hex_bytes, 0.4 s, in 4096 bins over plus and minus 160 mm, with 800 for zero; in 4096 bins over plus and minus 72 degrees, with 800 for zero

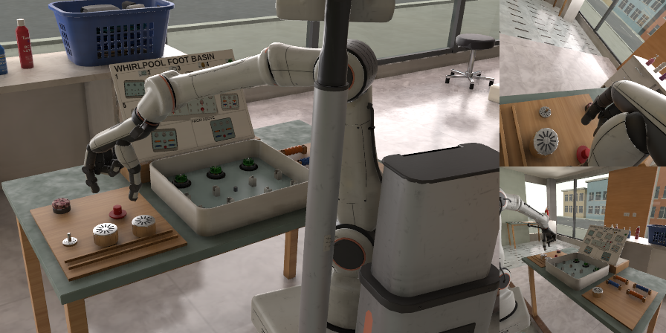R -319 633 1227, -3 100 1, -95 -3 30, 53, tips 22 14 177, 22 116 178, 9 62 105, -14 58 94, -31 55 84. Base. Camera 754, 1 42 91, 100 -2 0

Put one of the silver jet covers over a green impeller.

9B5843A438067F865FA808008177FF8008008008008018128017F27FE800800800800800800
